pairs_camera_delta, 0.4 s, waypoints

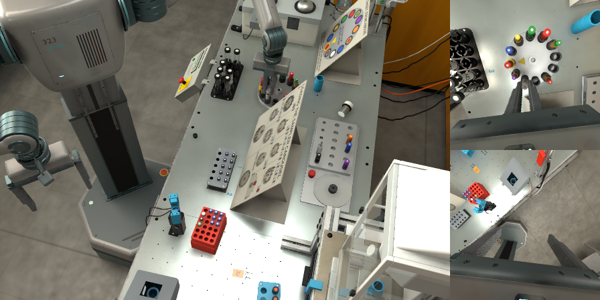R -408 109 1071, 0 55 83, -90 37 -25, 128. L 170 -232 1681, 0 56 83, 96 23 -16, 15. Base. Camera 2254, 0 -56 -83

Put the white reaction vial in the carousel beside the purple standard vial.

R: position x=+0 y=+0 z=+0 | L: position x=+0 y=+5 z=+10 grip=-15 | base forward=+0 left=+0 turn_left=+0.0
